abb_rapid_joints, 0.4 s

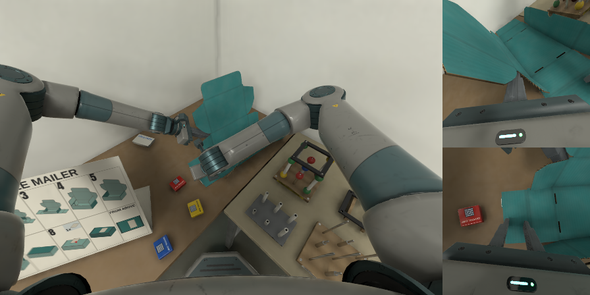R joints 83 12 -112 121 -135 76 -83, 497 52 19, 39 17 -90, 40 -92 0, 40. L joints 96 31 -133 96 -144 -4 -144, 683 42 60, 31 -72 -62, -95 -22 -22, 0. Torso joints 756. Base. Head -2 50. Camera 131 -2 627, 64 -2 -77, -4 -100 0
T_ROB_R: MoveAbsJ [82.8,11.9,-111.9,121.3,-135.2,75.9,-83.0], vmax, fine, tool0;
T_ROB_R: g_MoveTo 40.5;
T_ROB_L: MoveAbsJ [95.9,31.0,-133.2,95.7,-144.0,-4.2,-143.5], vmax, fine, tool0;
T_ROB_L: g_MoveTo 0.0;
Set_torso [756.2];
Set_base [0.0,0.0,0.0];
Set_head [-2.0,50.0];

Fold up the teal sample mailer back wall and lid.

T_ROB_R: MoveAbsJ [81.7,11.7,-112.8,120.3,-137.1,75.2,-83.1], vmax, fine, tool0;
T_ROB_R: g_MoveTo 40.8;
T_ROB_L: MoveAbsJ [96.6,30.7,-133.9,95.8,-143.5,-4.0,-142.8], vmax, fine, tool0;
Set_base [0.0,-0.1,0.0];
